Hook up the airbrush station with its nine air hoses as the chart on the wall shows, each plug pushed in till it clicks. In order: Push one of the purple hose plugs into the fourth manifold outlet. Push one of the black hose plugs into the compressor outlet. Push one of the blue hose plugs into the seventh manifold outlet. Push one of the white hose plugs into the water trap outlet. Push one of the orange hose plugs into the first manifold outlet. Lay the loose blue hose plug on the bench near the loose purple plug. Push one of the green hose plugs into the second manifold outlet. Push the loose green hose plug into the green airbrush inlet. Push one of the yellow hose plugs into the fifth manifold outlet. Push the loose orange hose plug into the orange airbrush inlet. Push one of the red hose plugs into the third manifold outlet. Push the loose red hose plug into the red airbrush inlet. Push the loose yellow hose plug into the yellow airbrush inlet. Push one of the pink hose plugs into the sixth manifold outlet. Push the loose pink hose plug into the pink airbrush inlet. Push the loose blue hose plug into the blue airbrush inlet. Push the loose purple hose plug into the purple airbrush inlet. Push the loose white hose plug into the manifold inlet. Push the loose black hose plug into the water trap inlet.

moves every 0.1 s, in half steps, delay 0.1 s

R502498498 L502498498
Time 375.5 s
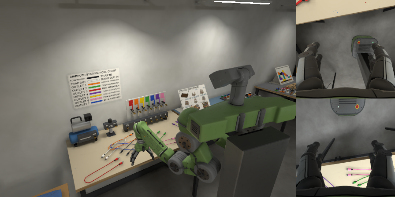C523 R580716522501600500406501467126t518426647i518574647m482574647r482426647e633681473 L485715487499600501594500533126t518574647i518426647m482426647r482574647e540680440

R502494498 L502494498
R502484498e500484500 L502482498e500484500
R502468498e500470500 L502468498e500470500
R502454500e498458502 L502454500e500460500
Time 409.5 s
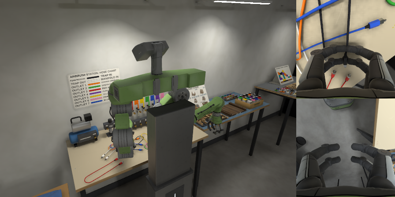C523 R624699542500600499465501594025t518480631i518521631m482520631r482479631e554658520 L455740541502600504589500454000t518507630i518496630m482487629r482512629e462676462

hold
hold
hold
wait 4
Lt501483487
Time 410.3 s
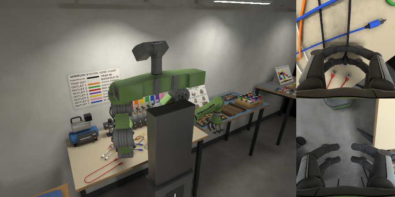C523 R624699542500600499465501594025t518480631i518521631m482520631r482479631e554658520 L455740541502600504589500454000t518507630i518496630m482487629r482512629e462676462

hold
hold
hold
hold
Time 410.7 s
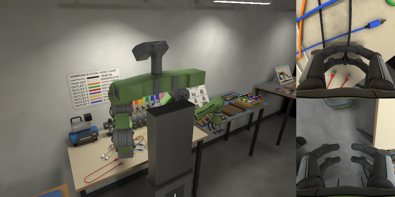C523 R624699542500600499465501594025t518480631i518521631m482520631r482479631e554658520 L455740541502600504589500454000t519506630i518496630m482487629r482512629e462676462

hold
hold
hold
hold
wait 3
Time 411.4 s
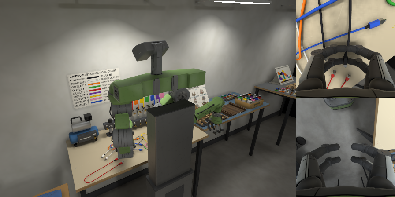C523 R624699542500600499465501594025t518480631i518521631m482520631r482479631e554658520 L455740541502600504589500454000t519506630i518496630m482487629r482512629e462676462

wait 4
L498488500
L500474500500502500500
L506450508500514500500
L510430518500528500500
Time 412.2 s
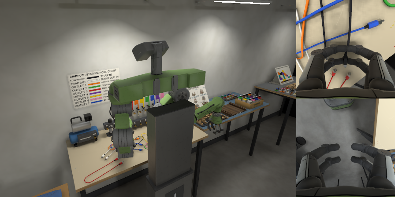C523 R624699542500600499465501594025t518480631i518521631m482520631r482479631e554658520 L455737541502600504589500453000t519506630i518496630m482487629r482512629e462675463

L517412532500548500500e495482540
L523402542498564500500e495480558
L527398549498574500500
L527396553500578502500
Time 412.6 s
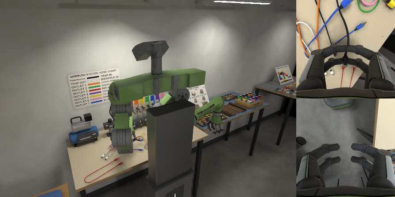C523 R624699541500600499465501594025t518480631i518521631m482520631r482479631e554657520 L459719547503600503569501427000t519506630i518496630m482487629r482512629e462671470

L529394553510580504500
L529394551520580504500
L529396547526578507500
L529396545530578509500
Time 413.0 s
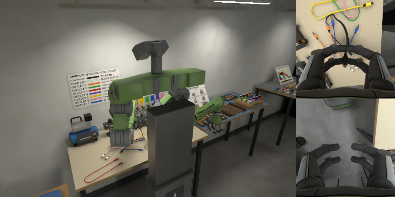C523 R624699542500600498465502594025t518480631i518521631m482520631r482479631e554657520 L465697559503600509516509402000t519506630i518496630m482487629r482512629e462664482

L529398543530576513500e505480528
L527398543530574517500e507480534
L527398545532574521500e509482538
L527400547532572523500e509480540
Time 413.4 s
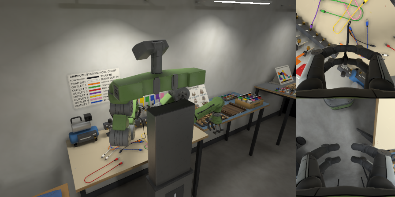C523 R624699542500600499465501594025t518480631i518521631m482520631r482479631e554657520 L471674569504596529458528414000t519506630i518496630m482487629r482512629e463660489

L527398547528566523500
L527396547524556520500
L525394547520536514500
L527396547516518506500
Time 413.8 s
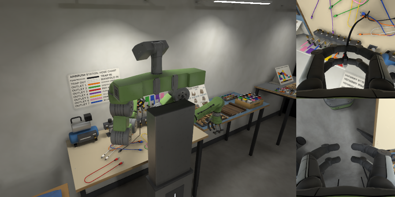C523 R624699542500600498465502594025t518480631i518521631m482520631r482479631e554657520 L478652580507589545419532451000t519506630i518496630m482487630r482512629e466653499

L527396547514508498500
L527394547514502494500e517440562
L527394547514500494500
L527396547514500494500
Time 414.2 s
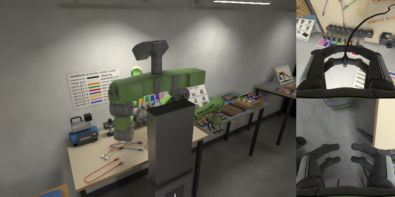C523 R624699542500600499465502594025t518480631i518521631m482520631r482479631e554657520 L484630591511584553414535462000t519506630i518496630m482487630r482512629e469639512

L527400545516500492500
Re500502500 L525406539518498492500e515446536
L517430528516498494500
L510454516512500496500
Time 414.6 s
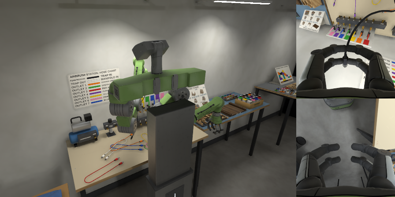C523 R624699542500600498465502594025t518480631i518521631m482520631r482479631e554658520 L490608602514578561416542466000t519506630i518496630m482487630r482512629e473625522

L504478506
hold
hold
hold
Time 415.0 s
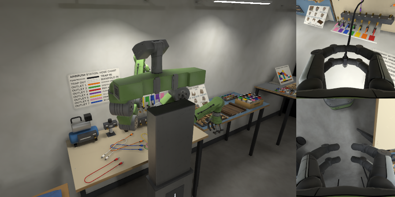C523 R624699542500600498465502594025t518480631i518521631m482520631r482479631e554658520 L492602604515575565416545468000t519506630i518496630m482487630r482512629e474622525

hold
hold
L498498494
hold
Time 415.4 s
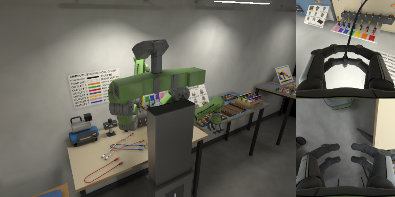C523 R624699542500600498465502594025t518480631i518521631m482520631r482479631e554658520 L492602605515574565416545468000t519506630i518496630m482487630r482512629e474622525

hold
hold
L500498496
hold
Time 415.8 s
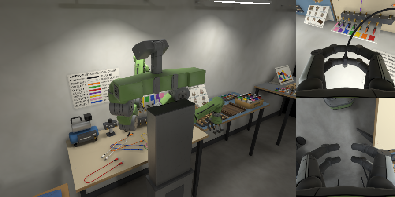C523 R624699542500600498465502594025t518480631i518521631m482520631r482479631e554658520 L491602604515574565416545468000t519506630i518496630m482487630r482512629e474622525

hold
hold
hold
hold
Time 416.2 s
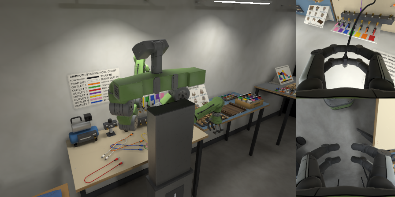C523 R624699542500600498465502594025t518480631i518521631m482520631r482479631e554658520 L492602604515574565416545468000t519506630i518496630m482487630r482512629e474622525

hold
hold
hold
hold
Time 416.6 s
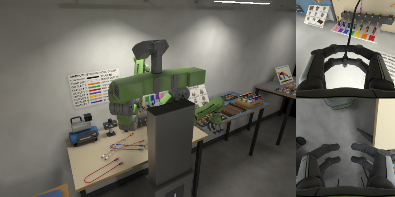C523 R624699542500600498465502594025t518480631i518521631m482520631r482479631e554658520 L492602604515574565416545468000t519506630i518496630m482487630r482512629e474622525

hold
hold
hold
hold
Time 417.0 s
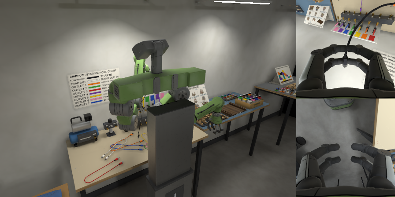C523 R624699542500600498465502594025t518480631i518521631m482520631r482479631e554658520 L492602604515574565416545468000t519506630i518496630m482487630r482512629e474622525

hold
hold
hold
hold
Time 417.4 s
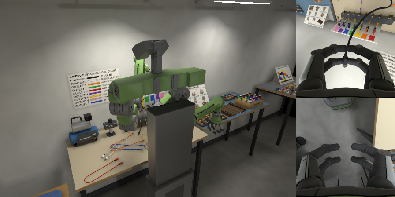C523 R624699542500600498465502594025t518480631i518521631m482520631r482479631e554658520 L492602604515574565416545468000t519506630i518496630m482487630r482512629e474622525

hold
hold
hold
hold
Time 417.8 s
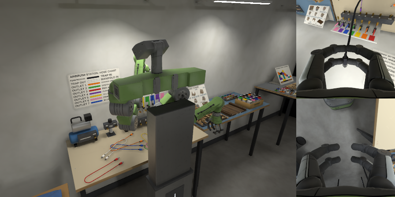C523 R624699542500600498465502594025t518480631i518521631m482520631r482479631e554658520 L492602604515574565416545468000t519506630i518496630m482487630r482512629e474622525

hold
hold
hold
hold
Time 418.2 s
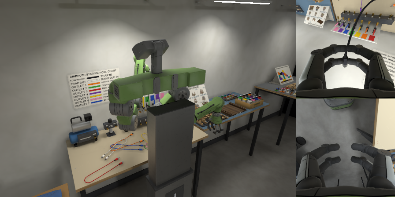C523 R624699542500600498465502594025t518480631i518521631m482520631r482479631e554658520 L492602604515574565416545468000t519506630i518496630m482487630r482512629e474622525

hold
hold
hold
hold
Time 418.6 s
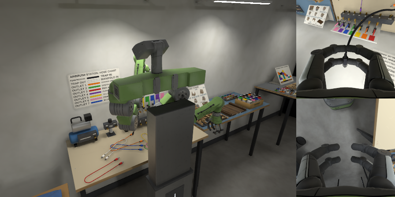C523 R624699542500600498465502594025t518480631i518521631m482520631r482479631e554658520 L492602604515574565416545468000t519506630i518496630m482487630r482512629e474622525

hold
hold
hold
hold
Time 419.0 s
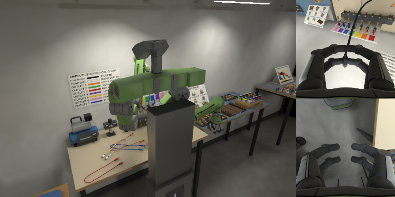C523 R624699542500600498465502594025t518480631i518521631m482520631r482479631e554658520 L492602604515574565416545468000t519506630i518496630m482487630r482512629e474622525

hold
hold
hold
hold
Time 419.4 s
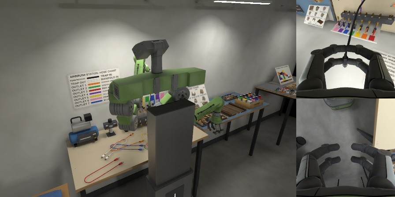C523 R624699542500600498465502594025t518480631i518521631m482520631r482479631e554658520 L492602604515574565416545468000t519506630i518496630m482487630r482512629e474622525

hold
hold
hold
hold
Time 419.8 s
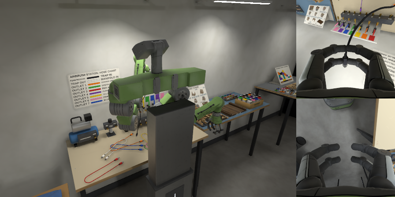C523 R624699542500600498465502594025t518480631i518521631m482520631r482479631e554658520 L492602604515574565416545468000t519506630i518496630m482487630r482512629e474622525

hold
hold
hold
hold
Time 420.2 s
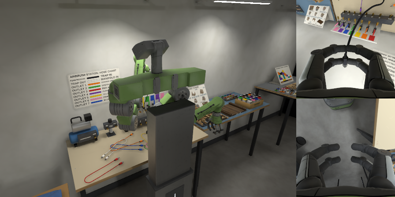C523 R624699542500600498465502594025t518480631i518521631m482520631r482479631e554658520 L492602604515574565416545468000t519506630i518496630m482487630r482512629e474622525

hold
hold
hold
hold
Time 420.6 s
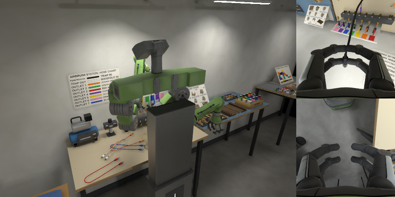C523 R624699542500600498465502594025t518480631i518521631m482520631r482479631e554658520 L492602604515574565416545468000t519506630i518496630m482487630r482512629e474622525

hold
hold
hold
hold
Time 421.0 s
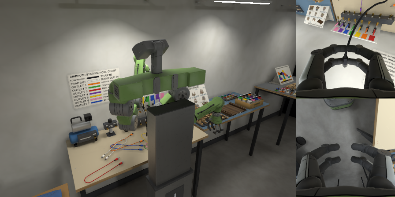C523 R624699542500600498465502594025t518480631i518521631m482520631r482479631e554658520 L492602604515574565416545468000t519506630i518496630m482487630r482512629e474622525

hold
hold
hold
hold
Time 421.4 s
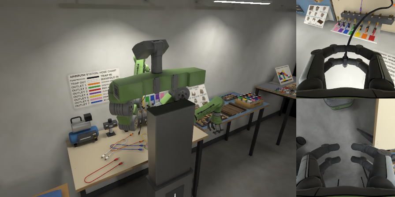C523 R624699542500600498465502594025t518480631i518521631m482520631r482479631e554658520 L492602604515574565416545468000t519506630i518496630m482487630r482512629e474622525

hold
hold
hold
hold
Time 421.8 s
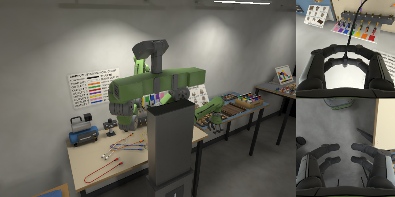C523 R624699542500600498465502594025t518480631i518521631m482520631r482479631e554658520 L492602604515574565416545468000t519506630i518496630m482487630r482512629e474622525

hold
hold
hold
hold
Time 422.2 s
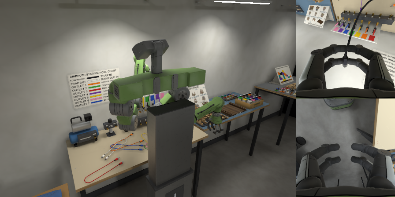C523 R624699542500600498465502594025t518480631i518521631m482520631r482479631e554658520 L492602604515574565416545468000t519506630i518496630m482487630r482512629e474622525

hold
hold
hold
hold
